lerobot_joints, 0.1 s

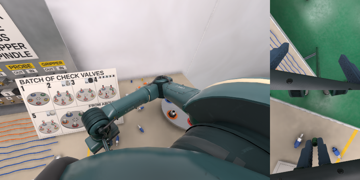R joints 58 23 -85 123 -119 98 -93, 286 -34 52, 0 0 -100, -16 99 0, 12. L joints 102 108 -78 132 -77 110 -129, 237 424 265, 0 0 -100, -42 91 0, 110. Torso joints 454. Base. Head -34 45. Camera 97 -46 535, 59 -40 -70, -56 -83 0
{"right_j1.pos": 58.2, "right_j2.pos": 23.3, "right_j3.pos": -85.3, "right_j4.pos": 122.7, "right_j5.pos": -119.1, "right_j6.pos": 98.2, "right_j7.pos": -93.4, "right_grip.pos": 11, "left_j1.pos": 101.9, "left_j2.pos": 107.5, "left_j3.pos": -78.0, "left_j4.pos": 131.7, "left_j5.pos": -76.6, "left_j6.pos": 109.6, "left_j7.pos": -128.9, "left_grip.pos": 100, "t1.pos": 454.1, "forward.pos": 0.0, "left.pos": 0.0, "turn_left.pos": 0.0, "pan.pos": -34.3, "tilt.pos": 44.7}

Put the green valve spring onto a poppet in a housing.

{"right_j1.pos": 58.7, "right_j2.pos": 30.2, "right_j3.pos": -83.2, "right_j4.pos": 127.3, "right_j5.pos": -117.2, "right_j6.pos": 98.2, "right_j7.pos": -92.5, "right_grip.pos": 9, "left_j1.pos": 101.9, "left_j2.pos": 107.5, "left_j3.pos": -78.0, "left_j4.pos": 131.7, "left_j5.pos": -76.6, "left_j6.pos": 109.6, "left_j7.pos": -128.9, "left_grip.pos": 100, "t1.pos": 454.1, "forward.pos": -0.1, "left.pos": -0.1, "turn_left.pos": 0.0, "pan.pos": -34.3, "tilt.pos": 44.7}
